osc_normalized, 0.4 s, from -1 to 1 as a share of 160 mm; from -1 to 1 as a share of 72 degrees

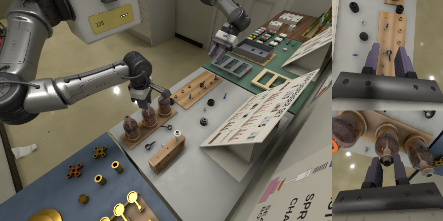R 427 -123 154, 0 0 -100, 50 -87 0, 24. L 470 270 206, -5 -70 -71, -100 7 0, 32. Base. Camera 789 -329 608, -47 41 -78, 69 73 -3

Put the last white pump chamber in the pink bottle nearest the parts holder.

[0.054, 0.000, 0.180, 0.000, 0.000, 0.000, 0.34, 0.000, 0.000, 0.000, 0.000, 0.000, 0.000, 0.31, 0.000, 0.000, 0.000]
